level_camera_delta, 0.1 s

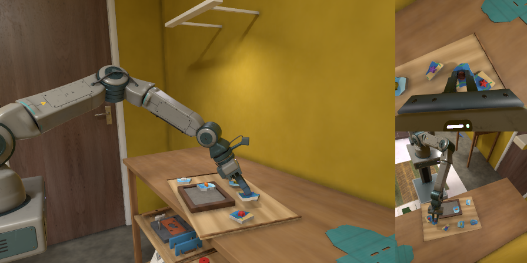R 150 347 849, 53 85 -2, -5 0 -100, 20. Camera 423, -1 17 99, 100 4 0

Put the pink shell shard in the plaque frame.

R483500502500479501480
